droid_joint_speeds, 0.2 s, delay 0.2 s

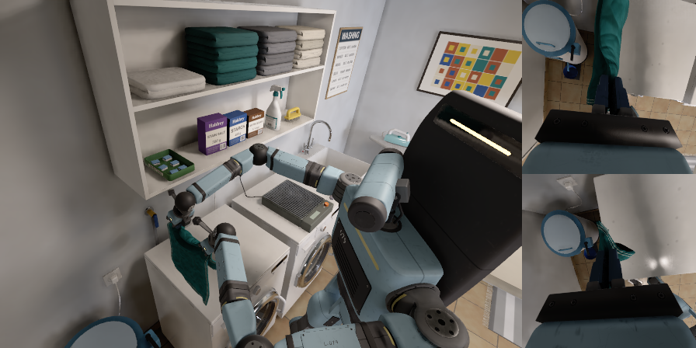R joints 95 34 -103 81 72 -81 -86, 748 -289 377, 29 -28 -92, -71 -71 0, 5. L joints 85 6 -91 87 63 -62 -138, 615 -155 379, 40 -39 -83, -71 -71 0, 7. Torso joints 508. Camera 528 571 1203, -11 -83 -55, -99 8 8

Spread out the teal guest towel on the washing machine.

[0.02, -0.01, 0.02, -0.01, 0.01, -0.03, -0.01, 0.99, 0.02, 0.01, 0.02, 0.02, 0.02, -0.02, 0.00, 0.94, 0.001]
